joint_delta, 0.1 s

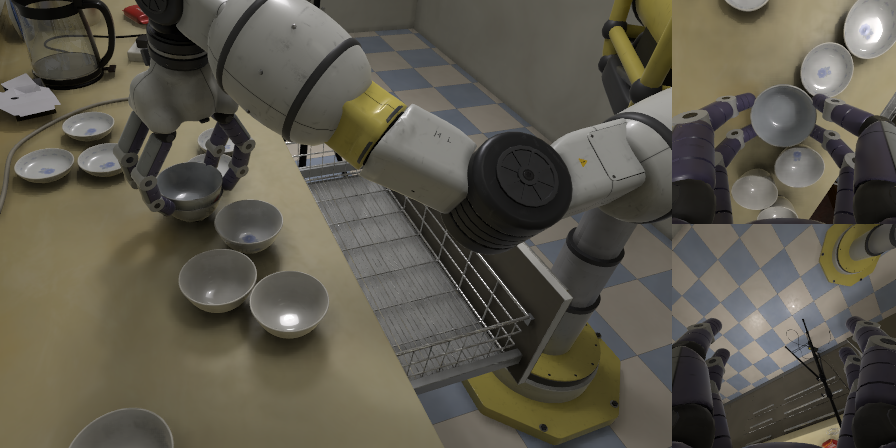R joints 32 133 -15 122 -47 89 104, 334 -647 1174, 0 0 -100, 0 100 0, 202, tips 29 -117 235, 29 116 235, -29 116 235, -29 -116 235. L joints 80 41 -55 63 -108 103 -109, 898 555 961, 12 -9 -99, -58 -81 0, 91, tips 30 58 234, 29 -59 234, -29 -57 234, -29 56 234. Torso joints 565. Camera 525 1184 1492, 13 -74 -66, -97 -24 7

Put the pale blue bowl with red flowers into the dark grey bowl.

R499500501500500500500500 L499500500500500498500502t500502500i500498500m500498500r500502500
